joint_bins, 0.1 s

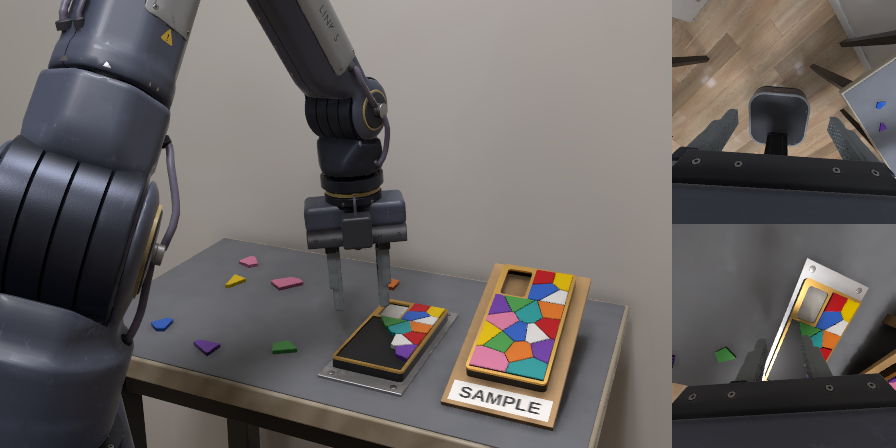R joints 14 25 -46 109 6 33 -39, 281 -524 53, -2 -8 -100, -34 -94 8, 41. L joints -39 35 -5 82 -14 75 39, 446 -7 251, 0 0 -100, 0 -100 0, 110. Torso joints 505. Base. Camera -485 -191 437, 88 -35 -33, -37 -93 0

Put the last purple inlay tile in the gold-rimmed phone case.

111 129 122 137 132 126 152 95 128 128 128 128 128 128 128 255 128 128 128 128
